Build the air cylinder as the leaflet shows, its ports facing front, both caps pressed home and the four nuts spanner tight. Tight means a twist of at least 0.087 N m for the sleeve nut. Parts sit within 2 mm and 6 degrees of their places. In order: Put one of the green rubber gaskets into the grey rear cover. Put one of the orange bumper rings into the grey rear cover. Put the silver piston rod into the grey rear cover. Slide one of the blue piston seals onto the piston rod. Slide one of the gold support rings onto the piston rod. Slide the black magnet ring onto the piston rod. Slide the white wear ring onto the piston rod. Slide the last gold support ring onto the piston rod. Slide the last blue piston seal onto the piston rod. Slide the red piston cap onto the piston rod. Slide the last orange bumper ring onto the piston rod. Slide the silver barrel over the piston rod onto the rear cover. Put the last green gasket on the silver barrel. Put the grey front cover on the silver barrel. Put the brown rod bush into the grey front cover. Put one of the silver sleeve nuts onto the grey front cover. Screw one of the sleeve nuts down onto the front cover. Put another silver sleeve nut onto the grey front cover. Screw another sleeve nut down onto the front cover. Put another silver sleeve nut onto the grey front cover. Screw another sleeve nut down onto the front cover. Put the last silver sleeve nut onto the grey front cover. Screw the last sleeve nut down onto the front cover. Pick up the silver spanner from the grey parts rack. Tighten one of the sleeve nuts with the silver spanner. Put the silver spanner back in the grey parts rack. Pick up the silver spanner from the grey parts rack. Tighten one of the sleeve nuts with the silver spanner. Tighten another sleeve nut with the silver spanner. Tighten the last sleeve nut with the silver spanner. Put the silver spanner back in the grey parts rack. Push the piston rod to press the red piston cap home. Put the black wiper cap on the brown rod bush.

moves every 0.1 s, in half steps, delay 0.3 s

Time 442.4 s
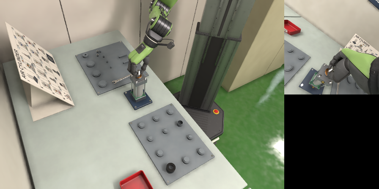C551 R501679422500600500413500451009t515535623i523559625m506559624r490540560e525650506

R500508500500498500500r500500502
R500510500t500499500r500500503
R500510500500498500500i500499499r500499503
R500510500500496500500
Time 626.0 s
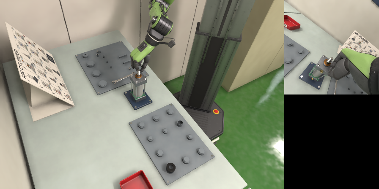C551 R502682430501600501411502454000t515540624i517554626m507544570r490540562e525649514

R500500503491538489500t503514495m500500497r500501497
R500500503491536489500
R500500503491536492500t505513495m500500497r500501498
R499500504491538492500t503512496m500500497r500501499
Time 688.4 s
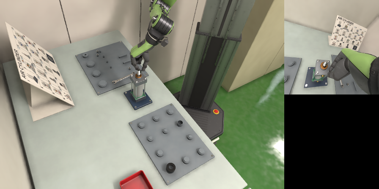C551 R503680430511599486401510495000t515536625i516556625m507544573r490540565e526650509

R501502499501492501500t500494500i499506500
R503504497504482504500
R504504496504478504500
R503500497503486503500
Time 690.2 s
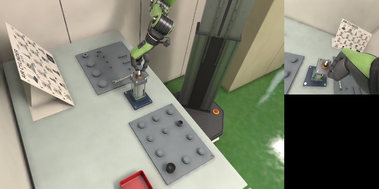C551 R503681429510599489401508485000t515537624i516558625m506544574r490540566e526650510

R503506500491534492500
R504508498494520495500
R503508497
hold
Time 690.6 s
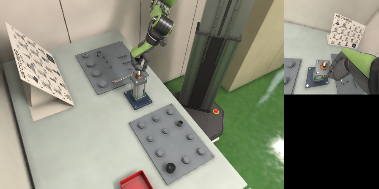C551 R503680430512598482401513507001t515536625i516559625m506544575r490540566e527651508

hold
hold
hold
Rt500492500i499506500
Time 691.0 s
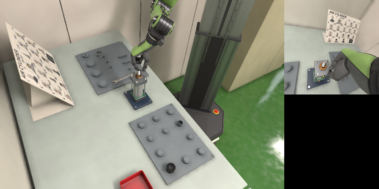C551 R503680430512597479402515512001t515536625i516559625m506544575r490540566e527651508

Ri499507500
hold
Ri500502500
hold
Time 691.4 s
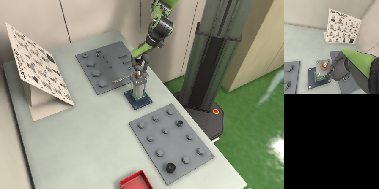C551 R503681429512597480402515512006t515532625i515563626m506544574r490540566e527651508

Ri500499500
hold
hold
hold
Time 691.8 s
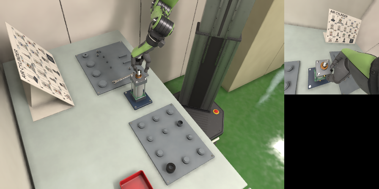C551 R504681429512597480402515511012t515528625i515566626m506544574r490540566e527651508

R497502500506486503500t500501500
R496504502510472507500i500499500
R495504503512466508500
R497504503509466508500
R500502500506478505500
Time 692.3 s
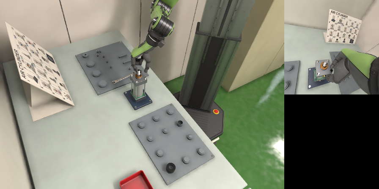C551 R503681429512597481401514508012t515528625i515566626m506544574r490540566e527651508

R500502500
hold
hold
hold
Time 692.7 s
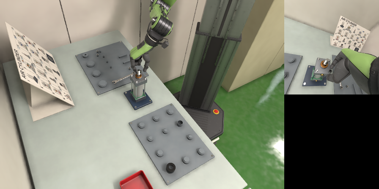C551 R502682430510599491401509487010t515529625i516565626m506544574r490540566e526650510

hold
hold
hold
R501504499
hold
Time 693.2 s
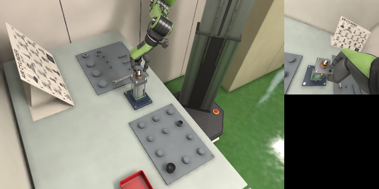C551 R502682430510599491401509487010t515529625i516565626m506544574r490540566e526650510

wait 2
Rt500505500i500495500
hold
Rt500505500i500495500
Rt500502499i500497499
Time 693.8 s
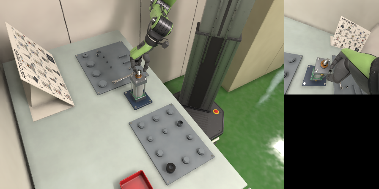C551 R502682430510599491401509487009t515530625i516563626m506544574r490540566e526650510

Rt500507498i500493498m500500499r500500499
R503502497t501511497i502489497m500500497r500500497
Rt501512496i502488496
Rm500500497r500500497
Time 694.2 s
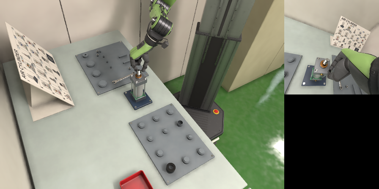C551 R502682430510599491401509488000t515535624i516557625m506544574r490540566e526650510

R500500500499502499500t500507498m500500497r500500497
R501500501497510497500i501492497m500500497
R501500501496518496500t501507498m500500497r500501497
R501500501493528493500t501506498i501494498m500500497r500501497
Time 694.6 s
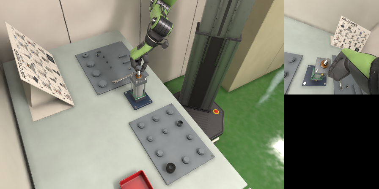C551 R502683430510599491401509488000t515539623i516554624m506544570r490540562e526650510

R501500501493534493500t501504499i501495499m500500497
R500500503493536493500t502503499i501496499m500500497r500501498
R501500501493536493500t501501500i500497499
R503502503493536493500r500501500
